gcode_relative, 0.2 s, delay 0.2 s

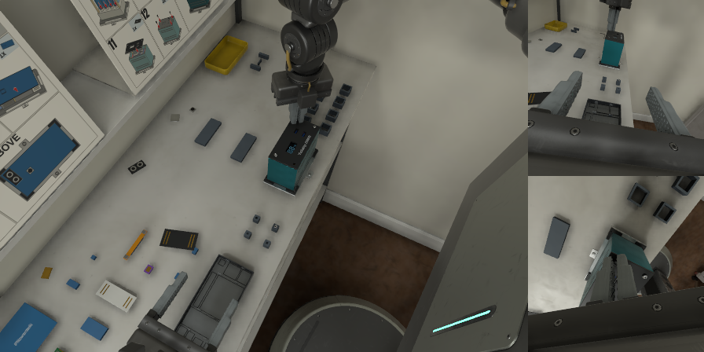R 458 -274 965, 0 0 -100, -66 -75 0, 5. L 382 135 983, 12 -98 -14, -99 -12 0, 84. Base. Camera 239 205 1585, 27 -43 -86, -83 -56 2

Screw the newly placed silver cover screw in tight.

T1 G91 G1 X0.0 Y0.0 Z0.0 A0.0 B0.0 C-2.9 S0.0
